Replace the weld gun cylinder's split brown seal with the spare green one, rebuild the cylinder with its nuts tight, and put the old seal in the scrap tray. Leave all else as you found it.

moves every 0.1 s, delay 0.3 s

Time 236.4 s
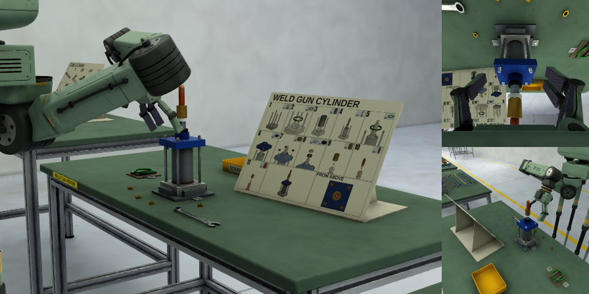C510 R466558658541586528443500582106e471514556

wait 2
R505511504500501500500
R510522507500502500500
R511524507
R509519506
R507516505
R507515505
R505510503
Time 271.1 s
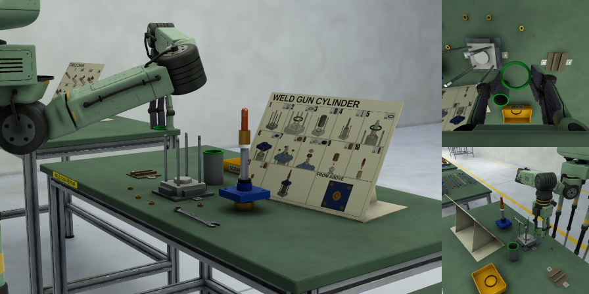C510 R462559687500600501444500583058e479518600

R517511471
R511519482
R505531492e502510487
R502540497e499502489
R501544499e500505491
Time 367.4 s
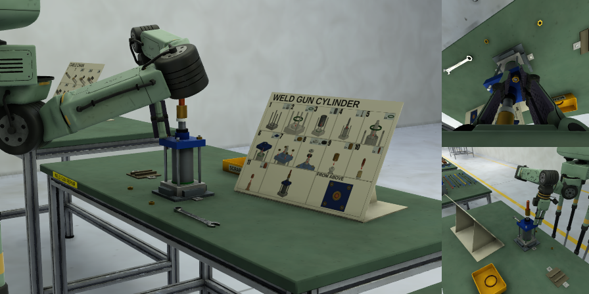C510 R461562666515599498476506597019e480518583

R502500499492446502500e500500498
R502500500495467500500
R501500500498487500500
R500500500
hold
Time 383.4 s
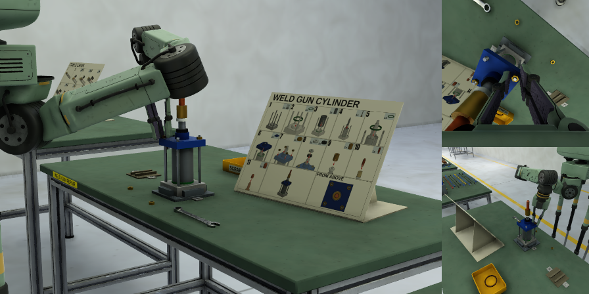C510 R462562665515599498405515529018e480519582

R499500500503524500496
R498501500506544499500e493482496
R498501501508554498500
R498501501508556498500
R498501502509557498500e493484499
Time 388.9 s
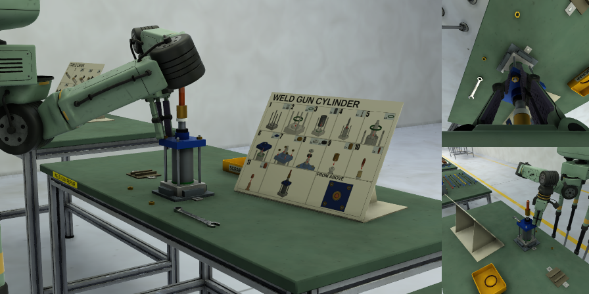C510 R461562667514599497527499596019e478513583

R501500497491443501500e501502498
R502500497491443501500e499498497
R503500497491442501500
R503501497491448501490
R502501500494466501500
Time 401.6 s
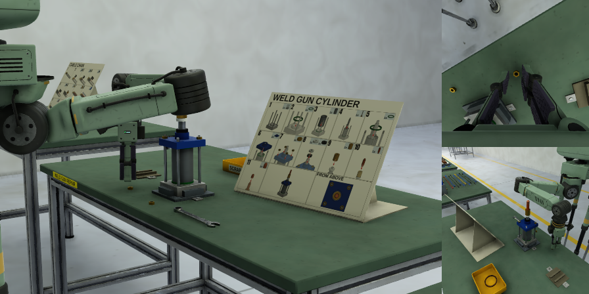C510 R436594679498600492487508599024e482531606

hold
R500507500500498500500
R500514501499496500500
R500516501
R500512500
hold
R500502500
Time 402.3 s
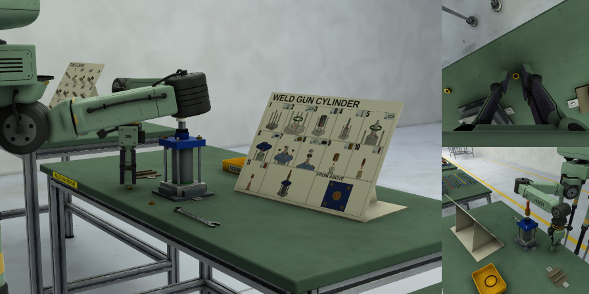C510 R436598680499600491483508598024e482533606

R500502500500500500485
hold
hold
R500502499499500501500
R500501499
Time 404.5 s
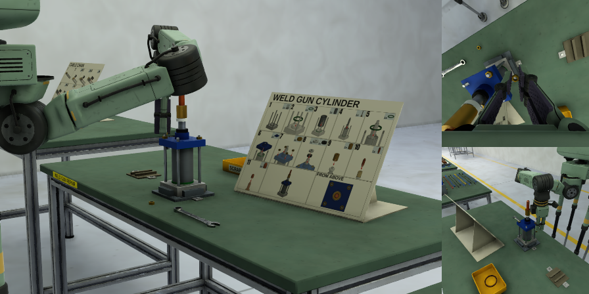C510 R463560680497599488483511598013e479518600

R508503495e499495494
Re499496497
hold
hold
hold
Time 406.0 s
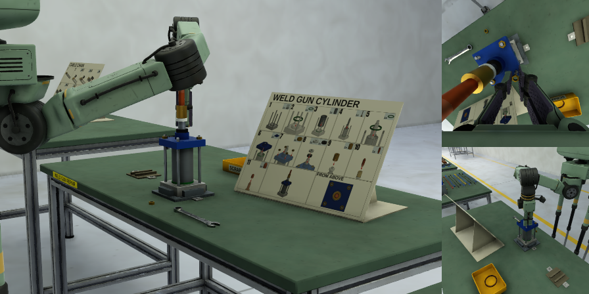C510 R476557676498599488483512598013e479515596

R500502500
hold
hold
R500501501499524498500
R500502502498548495500
R501502503496559493500
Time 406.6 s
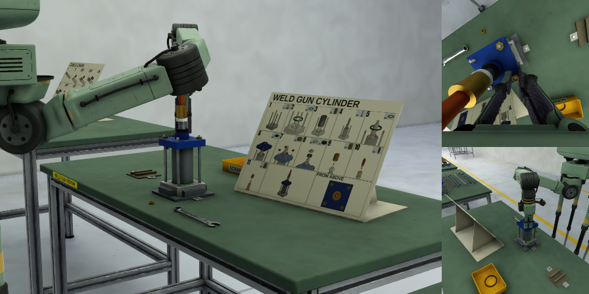C510 R475561676498599489483511598013e480518594

R501501503496556493500
R501499502497535495500
R500497501
R500497500
hold
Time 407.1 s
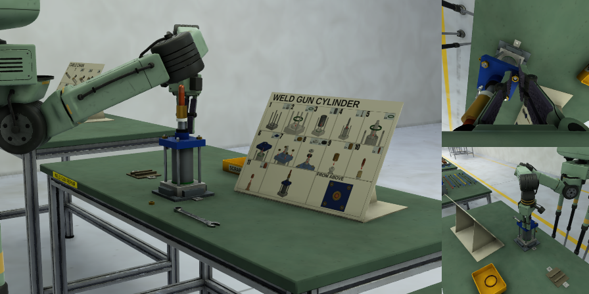C510 R476561677497599486561513578013e477512596

hold
R501500501500522497500
R502502501499543494500e498496500
R502502501499552492500e498496501
R502502501498552492500e499499501
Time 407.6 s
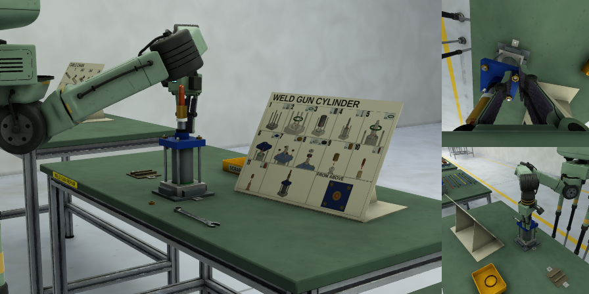C510 R476561677497599486567513573013e477510596

R503502500499553492500e500500501
R503501500499553492500e501503500
R503501499499553492500e500500499
R502501499499550493510
R501501499499532495506
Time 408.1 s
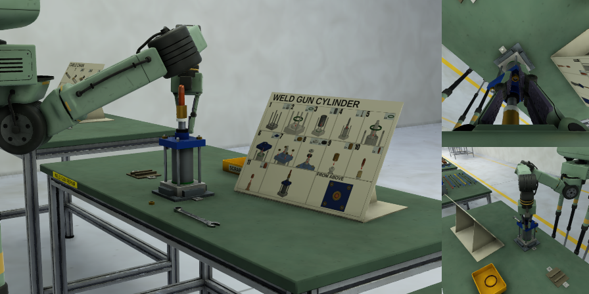C510 R477561678497599486599501488013e476509597

hold
hold
R500500500500496501500
R499500501501475504500
R498500501501453507500
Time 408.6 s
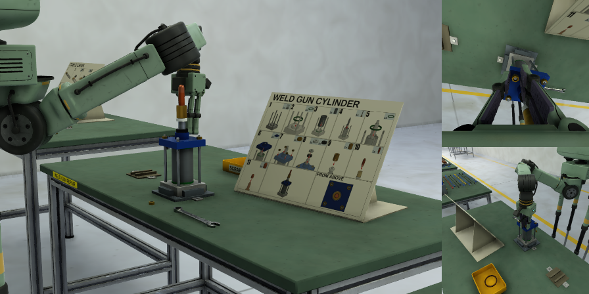C510 R478561677498599486576492436019e475507596

R497500501501442508500
R497500501501439509500
R497500500502439509500
R497500499502438509500
R497500497501439509500e502504499
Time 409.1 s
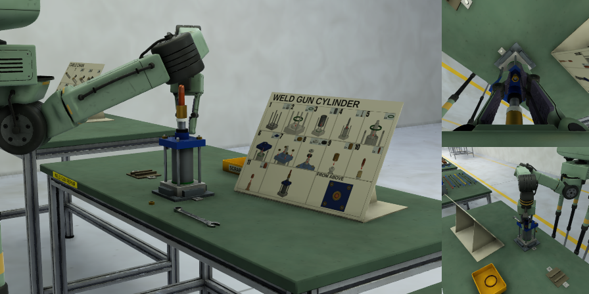C510 R477561678497599486600502497019e477512597

R498500497501440509500e500499498
R499499497501439509500e499496497
R500500497502438509500
R500499497502439509500e500499497
R500500497501440509500e500500498
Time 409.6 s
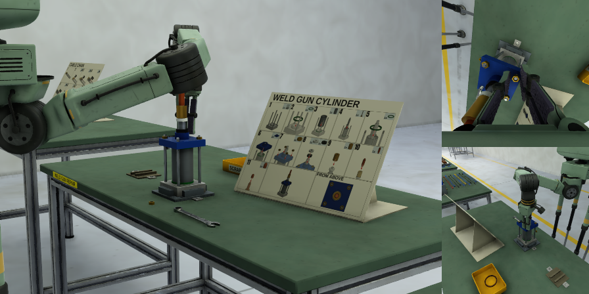C510 R476561677497599486545514588019e479517597

R501499497501440508500e499497498
R502500498502442508491e500500498
R501500499501464505500
R500500500500486502500
hold
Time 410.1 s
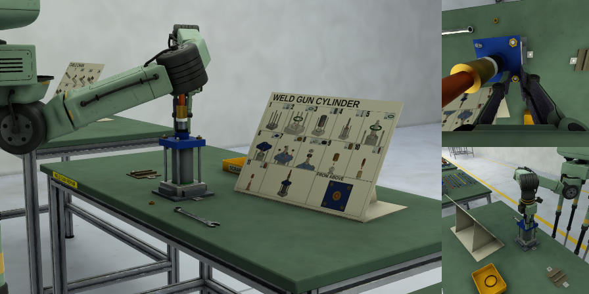C510 R476561675498599486440510579019e480518596

R500500500500504500500
R499500501500525497497
R499500502499547493497
R499500502498559491506
R499500503498561491500
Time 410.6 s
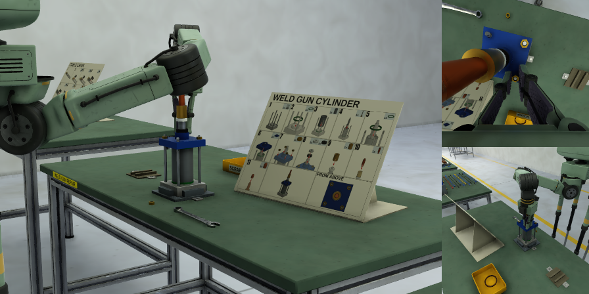C510 R476561675497599486427508568013e480518595

R500500503499560491500
R500500503499562491500e496491502
R501500503498560491500
R502501502498561491500e500500503
R502500502499560491500
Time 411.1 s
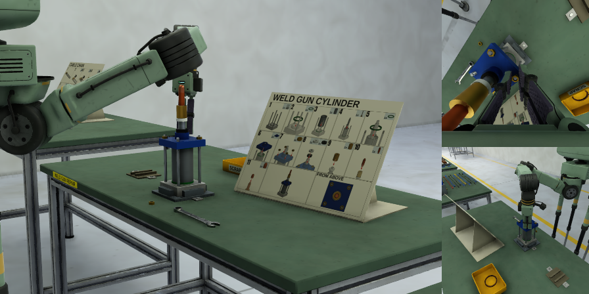C510 R476561677497599486526514596013e476510595

R503500501499562491500e501502501
R503500501498562491500e501503501
R503500500498560491500e501502501
R503500500498560491500e500499500
R503500499499557491500e500500499
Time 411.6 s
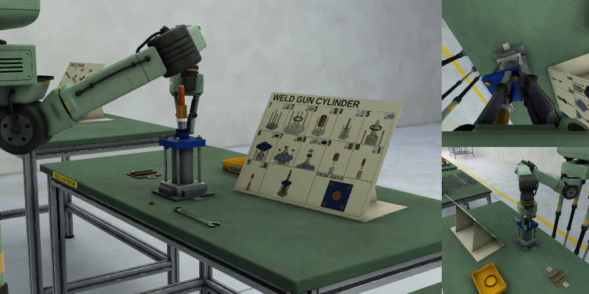C510 R477561678497599486598505517013e475508596

R502500499499537494500
hold
R500500500500503499500
hold
R500500500500500500500
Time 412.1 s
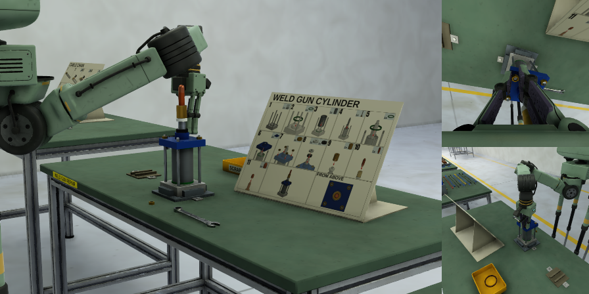C510 R478561677497599486577493436013e476509596

R500500500500499500510
R500500500500499500506
hold
hold
hold
hold
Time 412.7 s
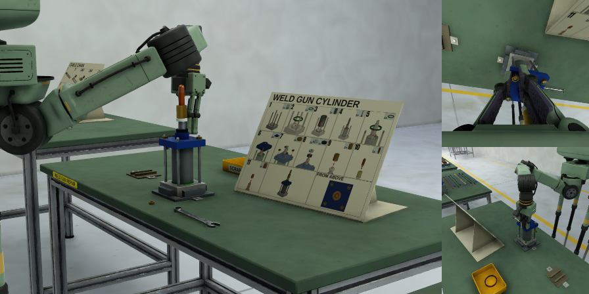C510 R478561677498599486576493436013e475508596

R500500500500496501500
R499500501500476504500
R498501501501454507500
R497501501502442508500
R497500500502439508500
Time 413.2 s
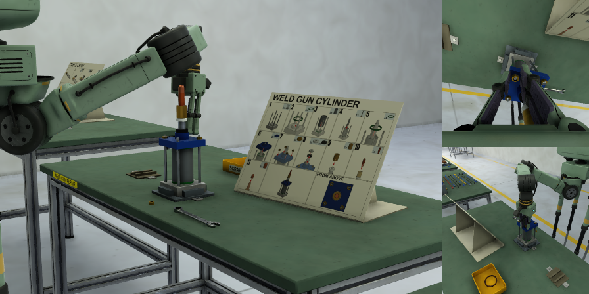C510 R478561677497599486578493438019e476508596

R496500500501439509500
R497500499501440509500e503507502
R498500498501438509500e501503500
R498499497501439508500e499496497
R498500498501439509500e500501498
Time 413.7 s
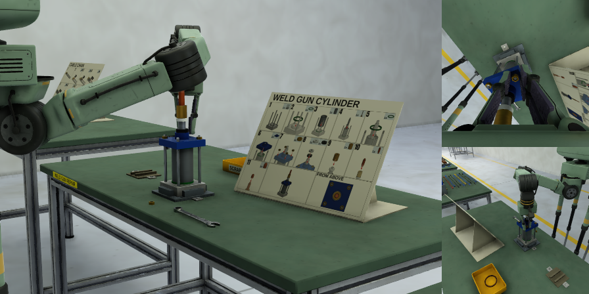C510 R476561678497599486595507530019e479517597

R499499498501439509500e500500497
R500500497502439509500e501502497
R501499497502439509500e500498496
R501500497501439509500e500499498
R501500498501444508491e501502499
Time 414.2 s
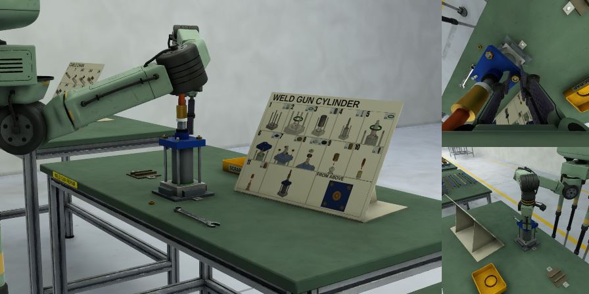C510 R475561676498599485513515598019e479518597

R501500498501464505500e500500499
R501500499500486502500
hold
R500500500500500500500
hold
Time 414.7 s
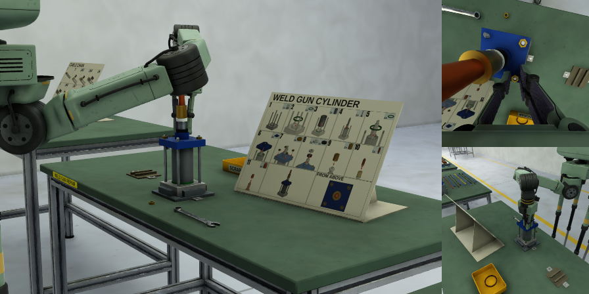C510 R476561675497599486425507566015e480518595

R500500500500504499497
R500500501499525496497
R499500502499547493506
R499500503499558492500
R499500503499561491500
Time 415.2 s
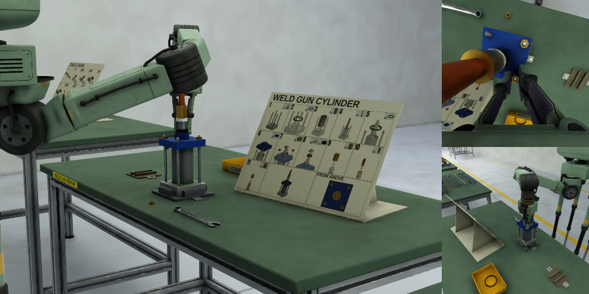C510 R476561675498599486428508569013e479517595

R500500503498561491500
R501500503498561491500e495490502
R501500503499561491500e501501503
R502500502499560491500e500500502
R502500502498561491500e500501502
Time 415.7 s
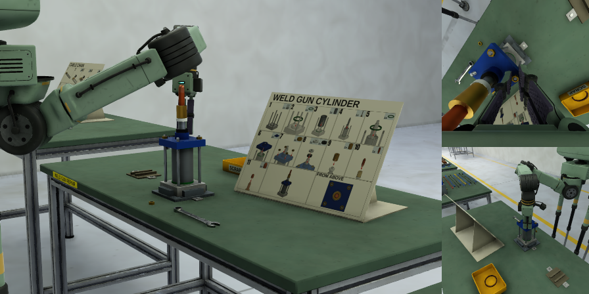C510 R475561677497599485526515595013e476509595

R503500501498561491500e499499502
R503500501498561491500e501502501
R503500500499561491500e499498500
R503500499499559491500e501501499
R503500499498557491510
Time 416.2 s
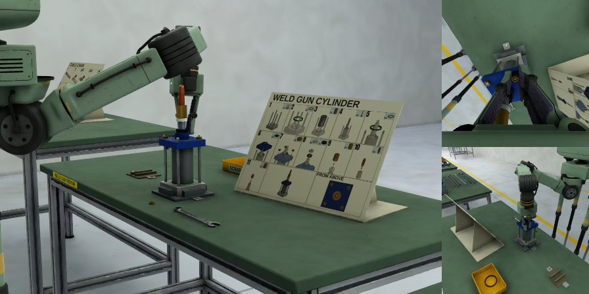C510 R477561678497599485598505517013e476509597

R502500499499537494506
R500500500500513498500
R500500500500502500500
R500500500500496501500
R499500501500475503500
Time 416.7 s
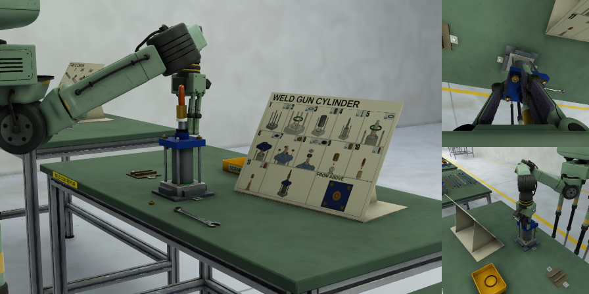C510 R478561677497599486577493436020e475507596

R497500501501453506500
R497501501501441508500
R497500500501439509500
R497500500501439509500
R497500499501439509500e504512501
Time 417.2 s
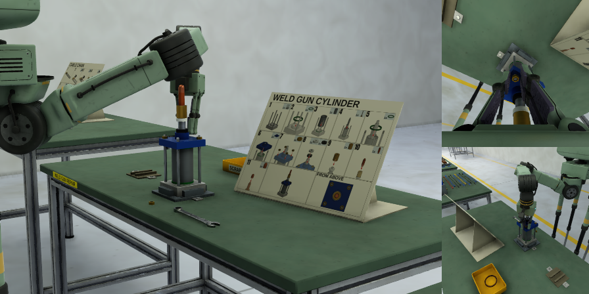C510 R477561678498599486597499475019e476510597

R497500498501439509500e502506499
R498499497502439509500e501502498
R499500497502439509500e501501497
R499500497501440509500e500499498
R499500497501438509500e499497498
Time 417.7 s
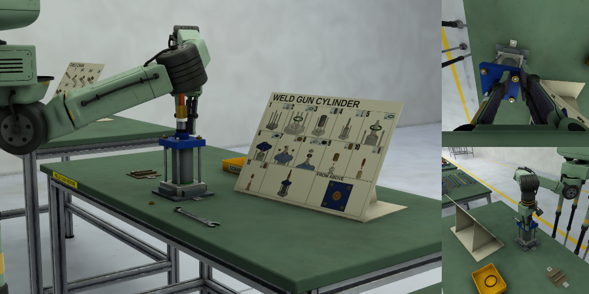C510 R476561677498599486564513576019e479518597

R500499497501440509500e500500498
R502499497501440509500e500499498
R503500498501444508500
R501500499501464505500
hold
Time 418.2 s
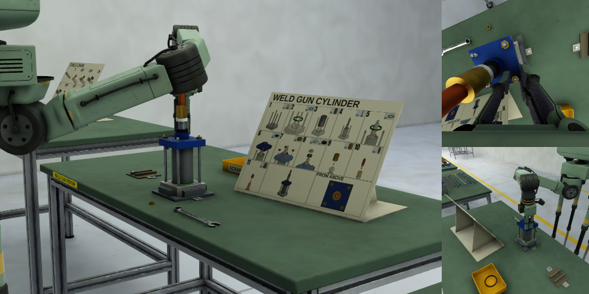C510 R475561676497599486458512590019e479518596

R500500500
hold
R500500500500500500491
hold
R500500500
hold
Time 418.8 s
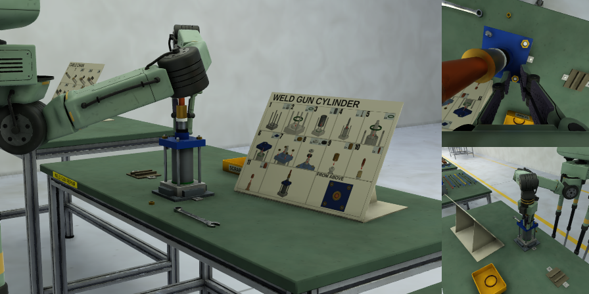C510 R476561675497599486424507564019e480519596

R500500500500504499500
R499500501499525496496
R499500502499547493500e494483499
R499500503499559492500
R499500503499561491500
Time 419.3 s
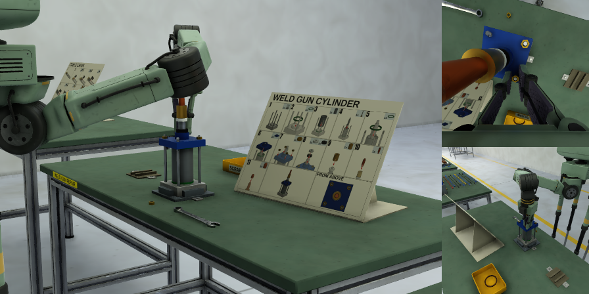C510 R476561675498599486425508566013e480519596

R500500503498560491500
R501500503498560491500e495489502
R501500503499560491500
R502500502499561491500e499499501
R502500502498561491500e500501502
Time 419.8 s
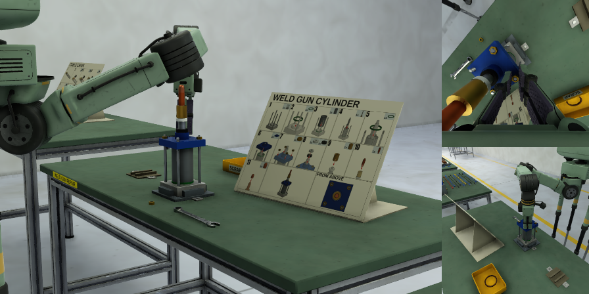C510 R475561676497599485516515598013e477510596

R503500501498560491500e501503502
R503500501499560491500e499498500
R503500500499561491500e501501500
R503500499498560491500e499498500
R503500499498557491510e501502500
